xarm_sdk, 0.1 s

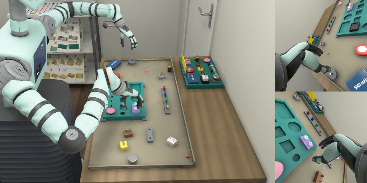R 500 -108 890, 2 -1 -100, 97 24 2, 40, tips 12 13 105, 18 66 106, 3 65 106. L 481 344 949, 0 0 -100, -85 53 0, 49, tips 13 -8 105, 18 -70 106, 4 -70 106. Base. Camera 513 -1069 1670, 1 81 -59, 100 -2 -1
right.set_servo_cartesian([500.2, -108.4, 890.1, 179.0, 0.6, 103.7])
right.set_gripper_position(421)
right.move_thumb(12.5, 13.0, 104.6)
right.move_index(17.7, 65.6, 105.5)
right.move_middle(3.3, 65.4, 105.8)
left.set_servo_cartesian([481.1, 344.3, 948.5, -179.9, 0.1, -121.7])
left.set_gripper_position(519)
left.move_thumb(12.8, -8.4, 104.8)
left.move_index(18.1, -69.9, 105.6)
left.move_middle(3.7, -70.4, 105.7)
base.move(0.0, 0.0, 0.0)

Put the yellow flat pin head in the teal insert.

right.set_servo_cartesian([491.0, -153.7, 885.9, 179.4, 0.5, 102.9])
right.set_gripper_position(433)
right.move_thumb(12.6, 12.2, 104.6)
right.move_index(17.6, 65.8, 105.4)
right.move_middle(3.3, 65.7, 105.7)
left.set_servo_cartesian([481.1, 344.4, 948.5, -180.0, 0.1, -121.7])
left.set_gripper_position(520)
left.move_thumb(13.0, -8.1, 104.8)
left.move_index(18.1, -69.1, 105.6)
left.move_middle(3.7, -70.5, 105.8)
base.move(-0.1, 0.2, 0.0)
